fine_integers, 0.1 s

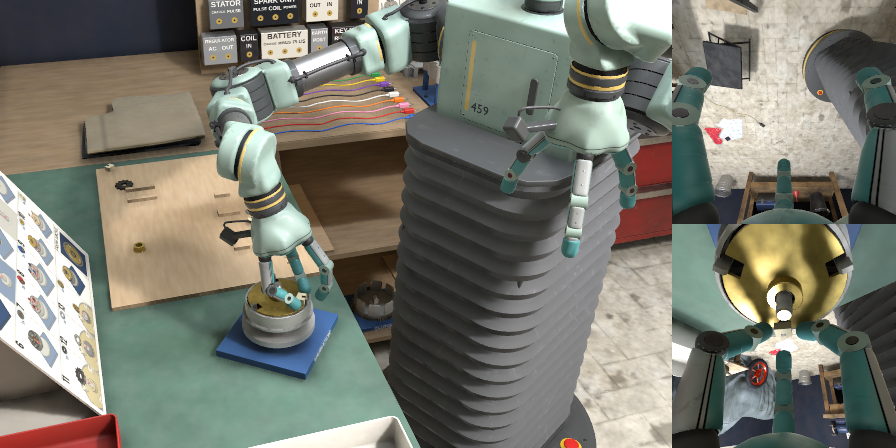R 516 -56 887, -15 34 -93, -98 8 19, 29, tips 0 -22 147, 20 11 146, -20 11 146. L 401 273 1133, 0 0 -100, 0 -100 0, 142, tips 0 82 147, 71 -41 147, -71 -41 147. Base. Camera 1159 589 1601, -62 -57 -54, -68 73 2
51570,-5647,88688,-19796,22169,5448,2908,0,-2209,14653,1985,1117,14623,-1980,1119,14647,40103,27300,113290,31409,12,-29,14210,0,8201,14657,7108,-4106,14653,-7108,-4106,14653,0,0,0

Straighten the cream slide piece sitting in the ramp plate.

51566,-5658,88702,-19797,22169,5445,2026,0,-1853,14553,1686,967,14523,-1577,918,14547,40111,27270,113292,31416,13,-14,14210,0,8201,14656,7109,-4106,14653,-7108,-4106,14653,-1,2,0
